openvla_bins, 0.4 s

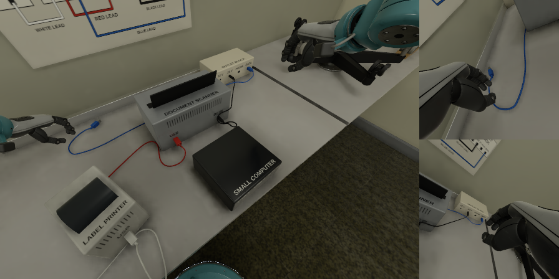R 206 -174 421, -4 39 92, -16 -91 38, 23, tips 18 51 120, 21 89 125, 4 89 127. L -479 6 553, 4 58 81, -20 80 -56, 22, tips 17 -51 120, 21 -88 125, 5 -89 125. Base. Head 0 52. Camera 493, 0 -62 -79

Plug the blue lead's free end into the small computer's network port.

128 128 128 128 128 128 62 128 128 128 128 128 128 128 128 128 136 114 134 139 100 82 60 128 128 128 128 128 128 128 128 128 128 128 128 128 128
